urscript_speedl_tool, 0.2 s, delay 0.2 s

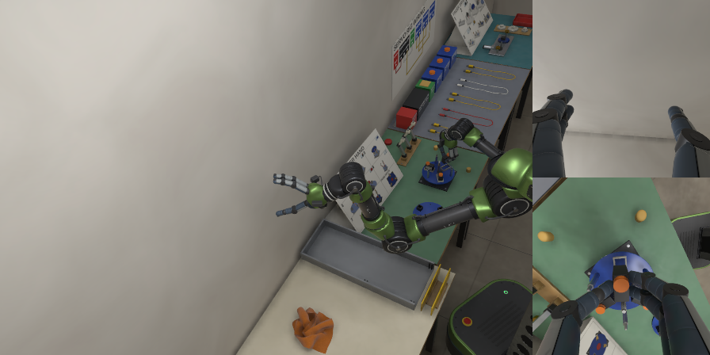R 537 1672 1541, 1 100 -2, 44 -2 -90, 15, tips 0 -17 145, 12 16 146, -12 15 147. L -177 1083 926, -99 -12 4, -13 98 -13, 126, tips 0 75 145, 12 -74 147, -12 -74 146. Base. Camera 2592, -15 72 68, 98 20 0

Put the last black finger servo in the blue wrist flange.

speedl(in_tool([0.000, 0.000, 0.021, -0.03, -0.01, -0.01]), a=5) # right
rq_move(254) # right
set_thumb([0.000, 0.000, 0.000]) # right
set_index([0.000, 0.000, 0.000]) # right
set_middle([0.000, 0.000, 0.000]) # right
speedl(in_tool([0.000, 0.000, 0.000, 0.00, 0.00, 0.00]), a=5) # left
rq_move(0) # left
set_thumb([0.000, 0.000, 0.000]) # left
set_index([0.000, 0.000, 0.000]) # left
set_middle([0.000, 0.000, 0.000]) # left
set_base([0.000, 0.000, 0.00])
